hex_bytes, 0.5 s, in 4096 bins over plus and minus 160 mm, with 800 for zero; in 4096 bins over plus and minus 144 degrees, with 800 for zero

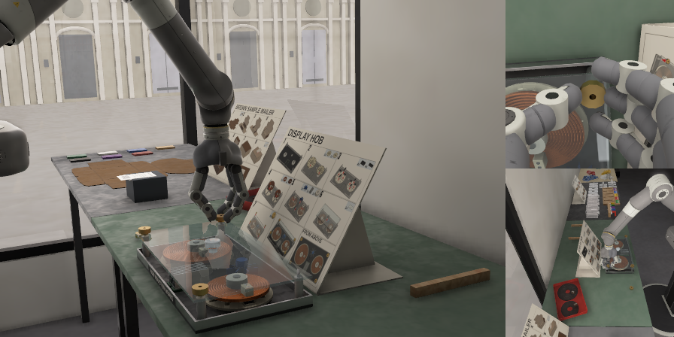R -92 357 1325, -1 100 0, 96 1 29, 20, tips 0 -20 175, 30 10 175, 0 24 179, -30 12 175. Base. Camera 1292, -1 19 98, 100 4 0

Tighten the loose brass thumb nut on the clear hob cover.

7FF80280B7FF803B66F768007D281280080E7FF80081880380080F7FF800800800
